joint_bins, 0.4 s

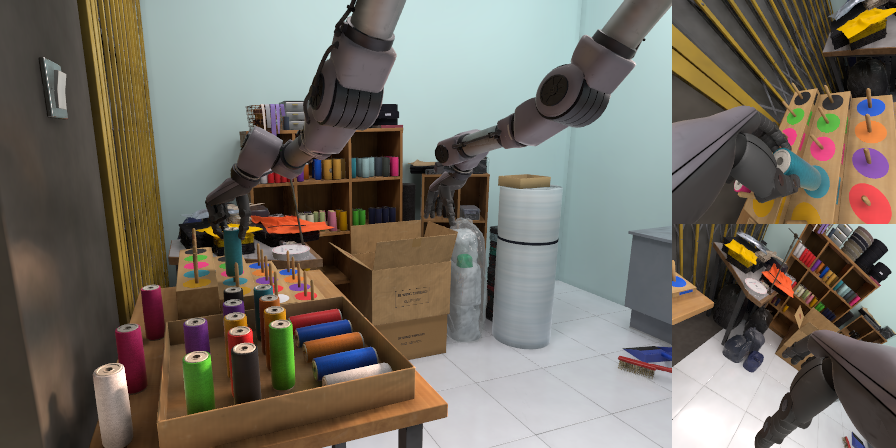R joints 27 -14 48 -22 -40 15, 624 -130 184, 0 0 -100, 100 0 0, 96, tips 15 -12 123, 26 105 124, 5 106 125, -16 106 122, -40 102 103. L joints 29 9 45 -22 -48 55, 607 429 196, 1 -1 -100, -70 -72 0, 31, tips 15 -22 124, 22 -68 125, 5 -69 125, -12 -43 56, -28 -40 50. Torso joints 732. Base. Camera -416 502 420, 93 -30 -20, -31 -95 -2

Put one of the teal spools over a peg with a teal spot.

128 128 129 128 128 128 255 128 128 128 128 128 128 128 128 128 128 128 128 128 128 128 133 127 107 120 143 137 43 128 128 128 128 128 128 128 128 128 128 128 128 128 128 128 128 128 128 128
